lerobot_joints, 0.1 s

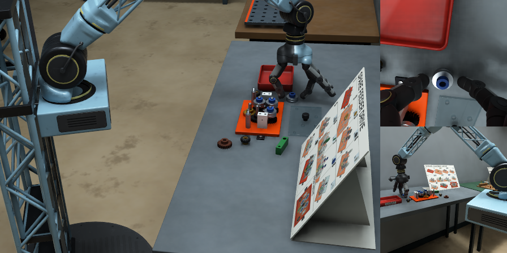R joints 2 43 10 92 -14 49 31, 781 54 29, -2 -7 -100, 97 -26 0, 48, tips 0 -37 176, 30 122 159, 0 34 178, -30 125 157. Torso joints 472. Camera 207 -1664 949, 11 86 -50, 99 -16 -5
{"j1.pos": 1.5, "j2.pos": 42.6, "j3.pos": 10.4, "j4.pos": 91.5, "j5.pos": -14.2, "j6.pos": 48.8, "j7.pos": 31.0, "grip.pos": 31, "thumb_x.pos": 0.0, "thumb_y.pos": -36.9, "thumb_z.pos": 175.6, "index_x.pos": 30.3, "index_y.pos": 122.4, "index_z.pos": 159.1, "middle_x.pos": 0.0, "middle_y.pos": 34.2, "middle_z.pos": 177.6, "ring_x.pos": -30.3, "ring_y.pos": 124.6, "ring_z.pos": 157.0, "t1.pos": 471.8}

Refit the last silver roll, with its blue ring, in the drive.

{"j1.pos": 1.5, "j2.pos": 42.9, "j3.pos": 10.2, "j4.pos": 91.7, "j5.pos": -14.2, "j6.pos": 48.1, "j7.pos": 31.1, "grip.pos": 32, "thumb_x.pos": 0.0, "thumb_y.pos": -37.2, "thumb_z.pos": 175.5, "index_x.pos": 30.3, "index_y.pos": 125.8, "index_z.pos": 155.7, "middle_x.pos": 0.0, "middle_y.pos": 34.3, "middle_z.pos": 177.6, "ring_x.pos": -30.3, "ring_y.pos": 124.5, "ring_z.pos": 157.0, "t1.pos": 471.9}
